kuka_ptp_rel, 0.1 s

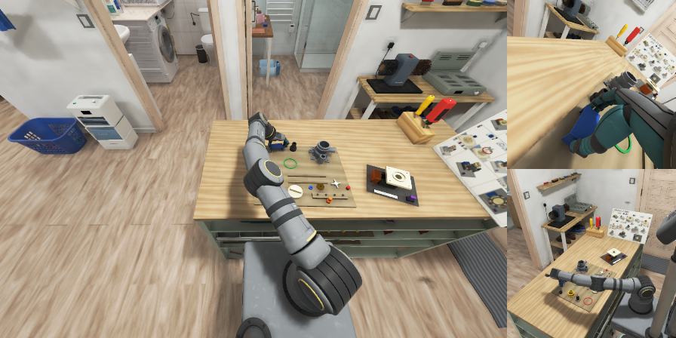R joints -37 76 -57 48 19 67 95, 641 41 40, 14 2 -99, 11 -99 0, 58, tips 13 5 104, 20 76 106, 6 74 106. Torso joints 594. Base. Head 0 53. Camera 14 159 678, 60 0 -80, 0 -100 0

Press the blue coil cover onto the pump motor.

SET_thumb({thumb_x 0.1, thumb_y -2.4, thumb_z 0.0})
SET_middle({middle_x 0.0, middle_y 2.3, middle_z 0.1})
